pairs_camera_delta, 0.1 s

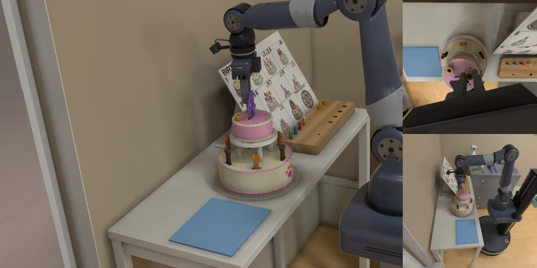R 124 -101 1786, 10 90 42, 24 -43 87, 16. Base. Camera 1740, -11 -90 -41

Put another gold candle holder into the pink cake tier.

position x=+1 y=+4 z=+2 rotation rx=-0.2 ry=-0.1 rz=+0.2 grip=-2 | base forward=+0 left=+0 turn_left=+0.0
